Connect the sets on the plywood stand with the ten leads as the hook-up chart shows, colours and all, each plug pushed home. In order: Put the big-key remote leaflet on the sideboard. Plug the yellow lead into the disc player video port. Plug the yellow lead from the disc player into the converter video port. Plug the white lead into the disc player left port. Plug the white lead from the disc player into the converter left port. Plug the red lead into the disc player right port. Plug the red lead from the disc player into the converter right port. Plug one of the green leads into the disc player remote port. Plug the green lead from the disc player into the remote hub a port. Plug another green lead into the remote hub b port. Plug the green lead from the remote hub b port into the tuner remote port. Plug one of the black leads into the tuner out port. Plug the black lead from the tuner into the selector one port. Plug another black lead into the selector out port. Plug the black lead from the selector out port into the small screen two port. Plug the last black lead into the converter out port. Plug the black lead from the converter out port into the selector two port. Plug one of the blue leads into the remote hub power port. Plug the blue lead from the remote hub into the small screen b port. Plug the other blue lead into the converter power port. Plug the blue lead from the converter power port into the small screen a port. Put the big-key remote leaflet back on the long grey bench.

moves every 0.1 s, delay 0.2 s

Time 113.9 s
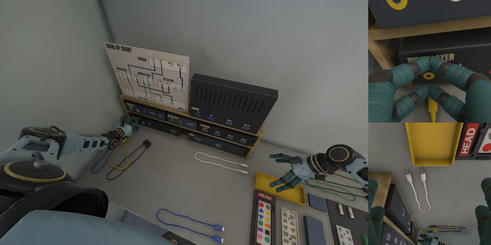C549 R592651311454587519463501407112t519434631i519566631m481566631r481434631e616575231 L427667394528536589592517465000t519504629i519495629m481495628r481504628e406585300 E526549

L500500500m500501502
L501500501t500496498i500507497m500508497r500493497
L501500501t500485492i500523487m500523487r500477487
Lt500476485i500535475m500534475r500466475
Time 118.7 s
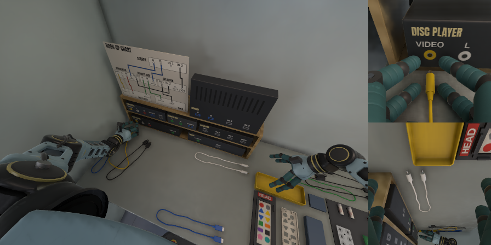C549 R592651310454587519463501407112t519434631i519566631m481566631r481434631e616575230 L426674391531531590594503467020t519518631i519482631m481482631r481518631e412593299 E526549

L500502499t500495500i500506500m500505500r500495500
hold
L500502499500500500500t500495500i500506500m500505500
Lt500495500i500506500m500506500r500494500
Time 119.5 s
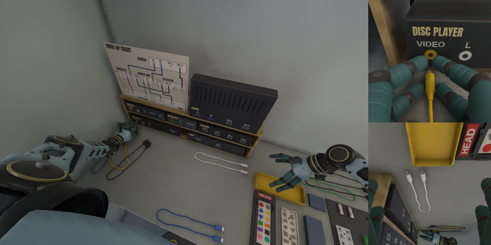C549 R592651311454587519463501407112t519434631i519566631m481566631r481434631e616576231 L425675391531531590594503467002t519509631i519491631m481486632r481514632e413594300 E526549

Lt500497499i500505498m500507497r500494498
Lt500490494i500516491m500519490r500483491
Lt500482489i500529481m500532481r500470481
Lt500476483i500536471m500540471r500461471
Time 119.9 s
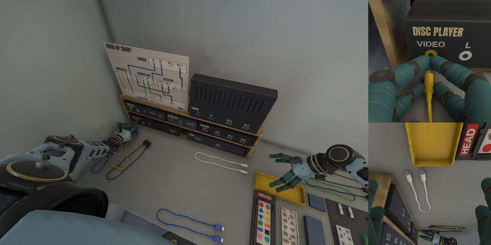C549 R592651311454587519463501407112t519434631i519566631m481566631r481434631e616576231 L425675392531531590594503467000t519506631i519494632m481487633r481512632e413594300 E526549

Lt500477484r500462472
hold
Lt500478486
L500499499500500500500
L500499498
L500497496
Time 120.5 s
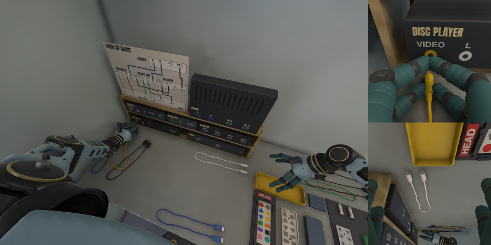C549 R592651311454587519463501407112t519434631i519566631m481566631r481434631e616575231 L425675392531531590594503467000t519504629i519495631m481489631r481510631e413594300 E526549

L500494494
L499491493
L499489493500501502500m500538472
L498487493501502503500
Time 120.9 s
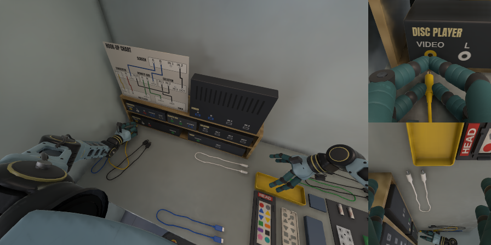C549 R592651310454587519463501407112t519434631i519566631m481566631r481434631e616575230 L425674390530531590594503467000t519504629i519495631m481489631r481510631e412593299 E526549

L498486493502503505500
L499487494502504505500
L499489495502504505500
L500492498502503504500
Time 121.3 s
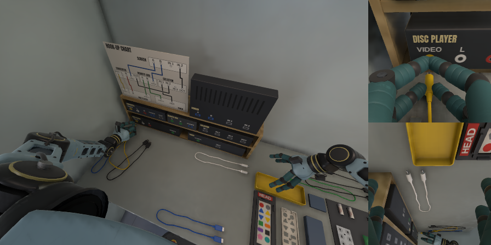C549 R592651311454587519463501407112t519434631i519566631m481566631r481434631e616575230 L425670388531531590594507465000t519504629i519495631m481489631r481510631e407588298 E526549

L501495502
L503497506
L503498508
L503498507
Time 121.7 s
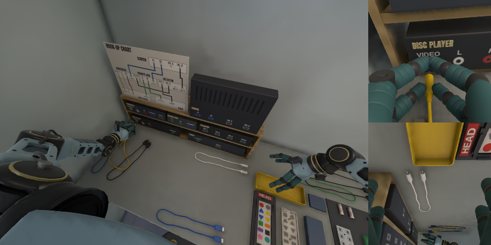C549 R592651311454587519463501407112t519434631i519566631m481566631r481434631e616575230 L425668389532531589592511463000t519504629i519495631m481489631r481510631e405586298 E526549

hold
hold
hold
hold
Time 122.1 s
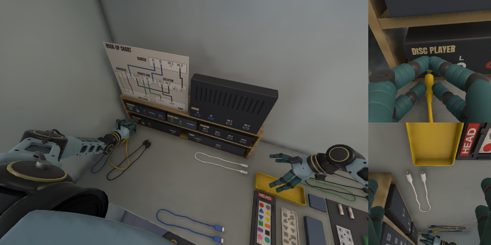C549 R592651310454587519463501407112t519434631i519566631m481566631r481434631e616575230 L425668391533531589592511463000t519504629i519495631m481489631r481510631e406587298 E526549

hold
hold
L501499499
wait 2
L501499499
hold
L501498499
L501497499
L501496499
hold
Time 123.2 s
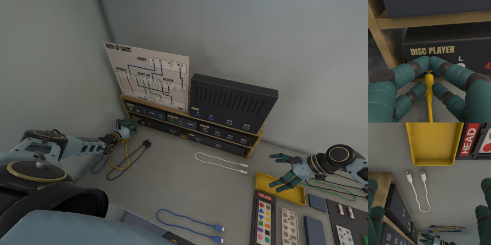C549 R592651310454587519463501407112t519434631i519566631m481566631r481434631e616575230 L426668391532531589592511463000t519504629i519495631m481489631r481510631e406587299 E526549

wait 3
L500498500
hold
L501497501
hold
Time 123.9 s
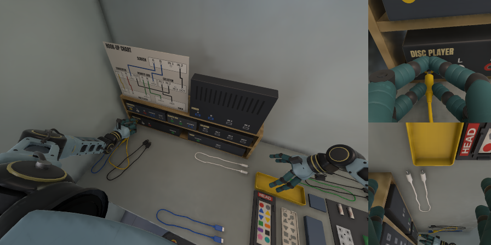C549 R592651310454587519463501407112t519434631i519566631m481566631r481434631e616575230 L426667391532531589592511463000t519504629i519495631m481489631r481510631e406586299 E526549

L502498501
hold
L501498501
L501498501
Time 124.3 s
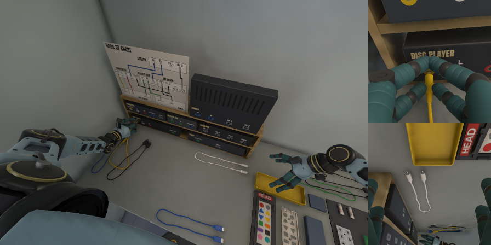C549 R592651311454587519463501407112t519434631i519566631m481566631r481434631e616575230 L426667391532531589592511463000t519504629i519495631m481489631r481510631e406586299 E526549

hold
L500499499
hold
hold
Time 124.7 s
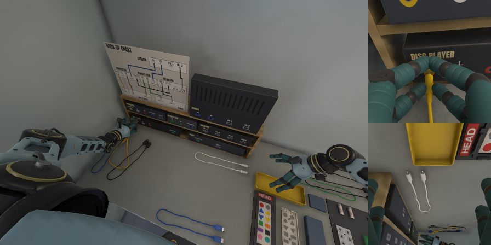C549 R592651311454587519463501407112t519434631i519566631m481566631r481434631e616575230 L426667392532531589592511463000t519504629i519495631m481489631r481510631e406586299 E526549

hold
L501499499
hold
hold
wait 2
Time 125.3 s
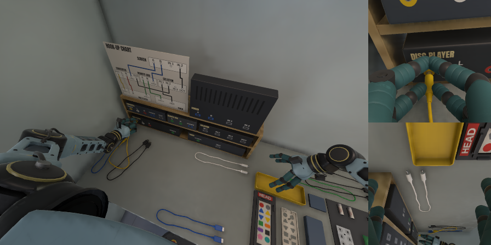C549 R592651311454587519463501407112t519434631i519566631m481566631r481434631e616575230 L426667392532531589592511463000t519504629i519495631m481489631r481510631e406586299 E526549

L500500499
hold
L501500500
L501499500
hold
L501499501
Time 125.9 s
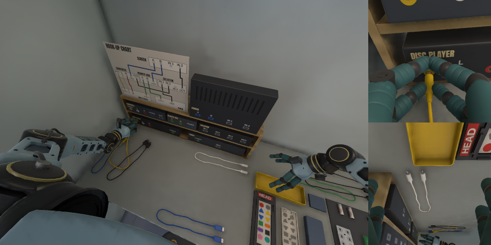C549 R592651311454587519463501407112t519434631i519566631m481566631r481434631e616575230 L426667392532531589592511463000t519504629i519495631m481489631r481510631e406586299 E526549

hold
L502499501
L500499499
hold
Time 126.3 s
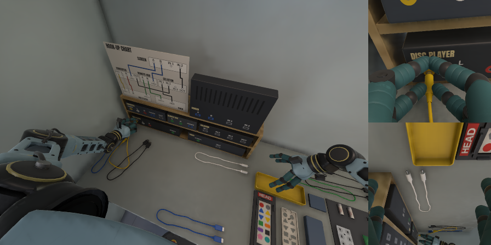C549 R592651311454587519463501407112t519434631i519566631m481566631r481434631e616575231 L426667392532531589592511463000t519504629i519495631m481490631r481510631e406586299 E526549

L500499499
hold
hold
hold
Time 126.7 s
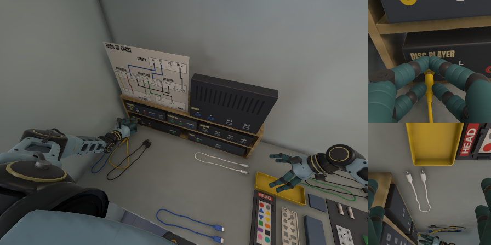C549 R592651311454587519463501407112t519434631i519566631m481566631r481434631e616575230 L426667392532531589592511463000t519504629i519495631m481490631r481510631e406586299 E526549

L501499499
hold
L502499500
hold
L501499501
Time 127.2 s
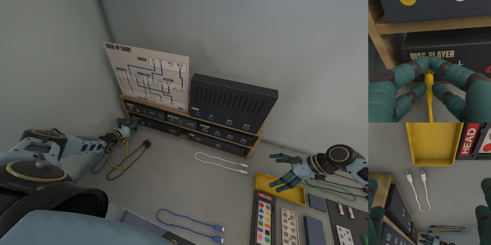C549 R592651311454587519463501407112t519434631i519566631m481566631r481434631e616575230 L426667392532531589592511463000t519504629i519495631m481490631r481510631e406586299 E526549

hold
hold
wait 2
L502499501
hold
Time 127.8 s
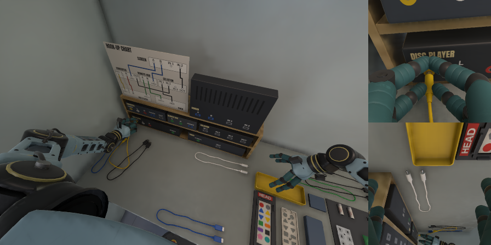C549 R592651311454587519463501407112t519434631i519566631m481566631r481434631e616575231 L426667392532531589592511463000t519504629i519495631m481490631r481510631e406586299 E526549

hold
L501499501
L500499500
hold
L500498499
